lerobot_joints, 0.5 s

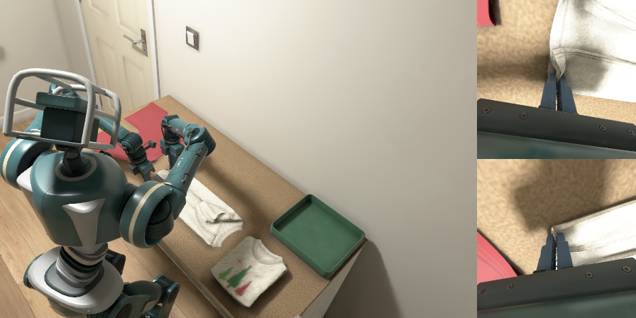R joints 97 -3 -122 60 -61 75 75, 492 11 16, -16 -8 -98, -33 -94 13, 4. L joints 98 29 -116 119 -101 57 73, 367 50 16, 8 -18 -98, -33 -93 14, 4. Torso joints 333. Base. Camera -435 -623 1097, 69 25 -67, 41 -91 9
{"right_j1.pos": 97.1, "right_j2.pos": -3.4, "right_j3.pos": -122.4, "right_j4.pos": 60.5, "right_j5.pos": -60.8, "right_j6.pos": 75.0, "right_j7.pos": 74.7, "right_grip.pos": 4, "left_j1.pos": 97.5, "left_j2.pos": 29.0, "left_j3.pos": -115.9, "left_j4.pos": 119.2, "left_j5.pos": -100.7, "left_j6.pos": 57.2, "left_j7.pos": 73.4, "left_grip.pos": 4, "t1.pos": 333.3, "forward.pos": 0.0, "left.pos": 0.0, "turn_left.pos": 0.0}

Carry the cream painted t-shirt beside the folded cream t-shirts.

{"right_j1.pos": 100.1, "right_j2.pos": 0.1, "right_j3.pos": -121.2, "right_j4.pos": 65.7, "right_j5.pos": -60.4, "right_j6.pos": 74.0, "right_j7.pos": 75.6, "right_grip.pos": 0, "left_j1.pos": 101.2, "left_j2.pos": 26.9, "left_j3.pos": -115.3, "left_j4.pos": 120.1, "left_j5.pos": -97.7, "left_j6.pos": 59.1, "left_j7.pos": 75.2, "left_grip.pos": 0, "t1.pos": 330.0, "forward.pos": -0.1, "left.pos": -0.1, "turn_left.pos": 0.0}
